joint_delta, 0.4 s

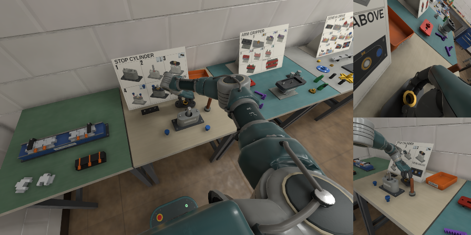R joints 72 28 -98 59 54 -90 129, 629 -271 41, -1 0 -100, 0 -100 0, 25, tips 15 26 124, 24 66 125, 6 67 125, -10 41 57, -22 42 51. Torso joints 811. Base. Head -20 55. Camera 123 -29 671, 54 -20 -82, -34 -94 0

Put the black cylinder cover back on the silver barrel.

R517509496518510487501485t501523493i498487497m500489496r499502499l500500500 B500500500
